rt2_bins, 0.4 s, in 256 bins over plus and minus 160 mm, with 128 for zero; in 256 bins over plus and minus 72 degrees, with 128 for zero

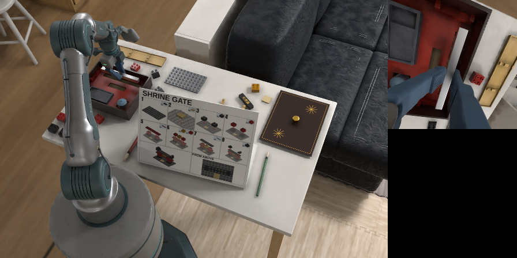R 644 64 62, 8 -4 -100, 93 -36 9, 15. Base. Camera -528 -422 1376, 56 10 -82, 7 -100 -7

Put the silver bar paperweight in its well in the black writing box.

0 128 128 110 128 128 128 254 128 128 128
